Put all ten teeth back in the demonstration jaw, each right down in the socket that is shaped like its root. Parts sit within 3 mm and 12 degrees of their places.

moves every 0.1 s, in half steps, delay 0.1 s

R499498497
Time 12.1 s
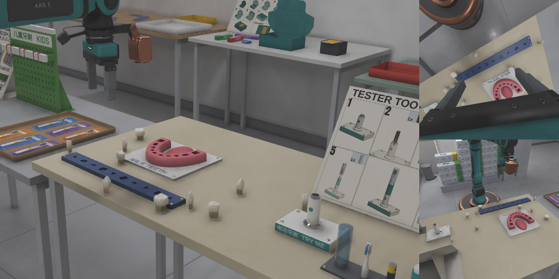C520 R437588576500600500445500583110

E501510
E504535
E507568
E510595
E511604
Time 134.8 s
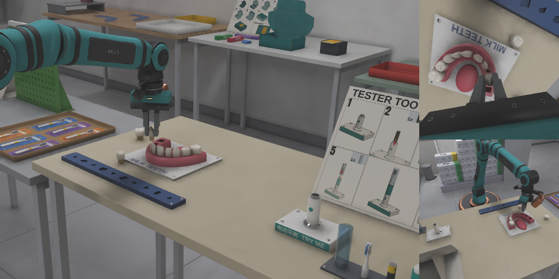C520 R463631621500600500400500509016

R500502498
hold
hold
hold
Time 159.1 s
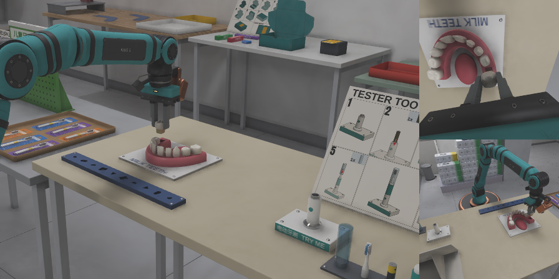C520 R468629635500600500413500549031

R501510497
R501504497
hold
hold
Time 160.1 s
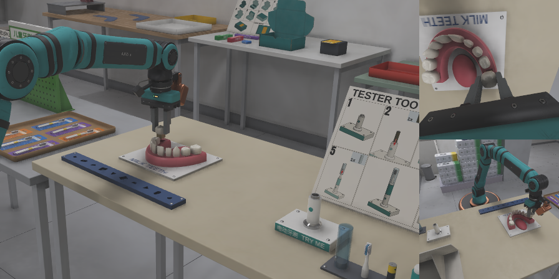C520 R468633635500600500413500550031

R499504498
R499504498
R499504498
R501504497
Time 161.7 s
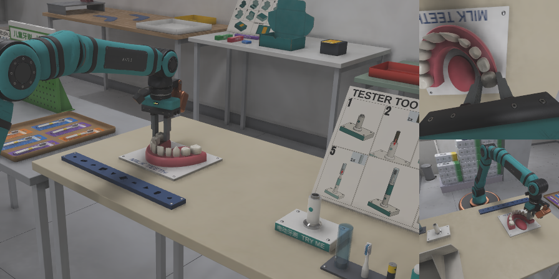C520 R468638635500600499413501550031

hold
hold
R499496498
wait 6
R501496497500500500514
R501496497500500500509
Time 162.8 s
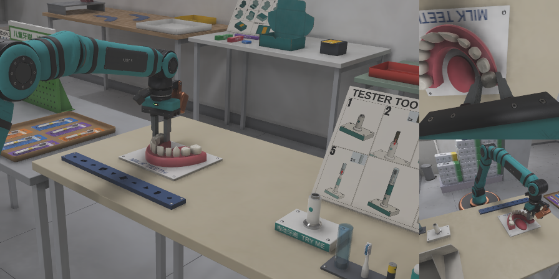C520 R468639635500600499413501550031

hold
hold
R498496497
R498488497
R498476497
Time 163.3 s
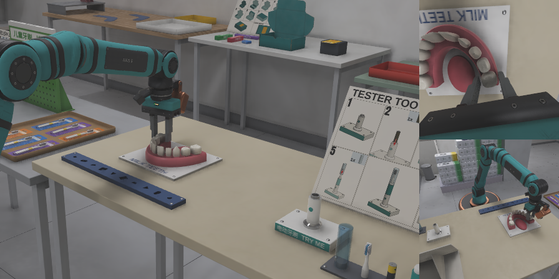C520 R468639635500600499413501550040

R500460496
R500446496500500500505
R499432494
R497422490500500500526
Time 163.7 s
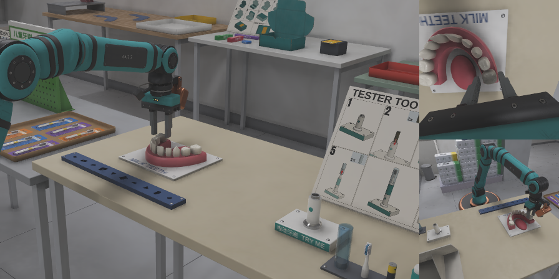C520 R468634635500600499413501550044

R494416473
R493414456500500500529
R491416436
R489420425500500500518
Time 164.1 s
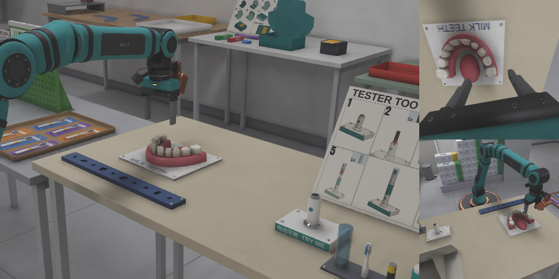C520 R468622632500600499413501550091

R487428422
R486438427
R487450441
R490464455
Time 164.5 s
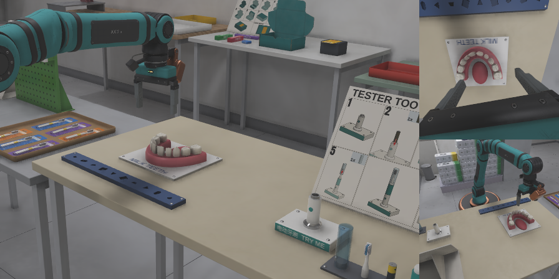C520 R466610620500600499413501550109

R494478473500500500500
R498488485
R499494494
hold
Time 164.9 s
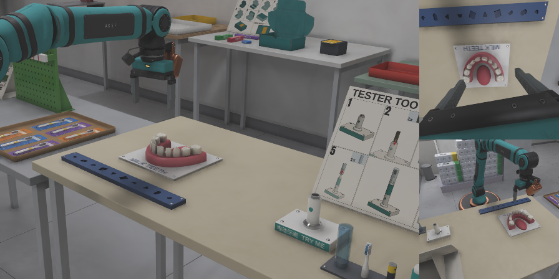C520 R465606615500600499413501550109

hold
hold
hold
hold
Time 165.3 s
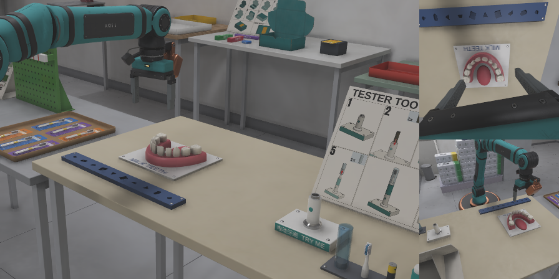C520 R465606615500600499413501550109

hold
hold
hold
hold
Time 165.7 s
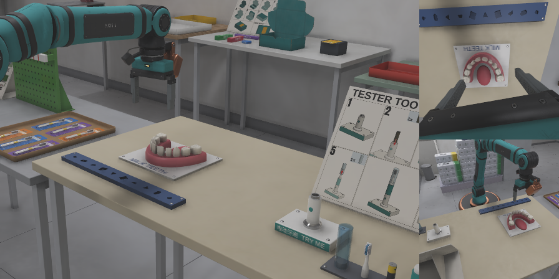C520 R465606615500600499413501550109

done
